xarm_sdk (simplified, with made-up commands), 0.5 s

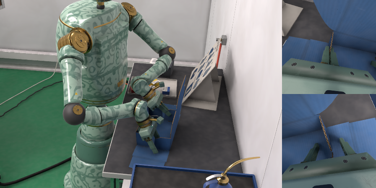R 450 -208 870, 46 7 -88, 18 -98 2, 68. L 412 26 900, 76 13 -64, 18 -98 1, 2. Base. Camera 920 -1424 1912, -36 78 -51, 90 43 3
right.set_servo_cartesian([449.9, -207.8, 869.5, 178.8, -27.8, 10.9])
right.set_gripper_position(523)
left.set_servo_cartesian([411.6, 25.8, 900.0, 178.7, -50.1, 11.2])
left.set_gripper_position(19)
base.move(0.0, 0.0, 0.0)

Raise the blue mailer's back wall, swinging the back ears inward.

right.set_servo_cartesian([452.7, -207.2, 860.5, 178.9, -29.4, 10.7])
left.set_servo_cartesian([411.9, 25.5, 899.4, 178.3, -50.2, 11.7])
left.set_gripper_position(31)
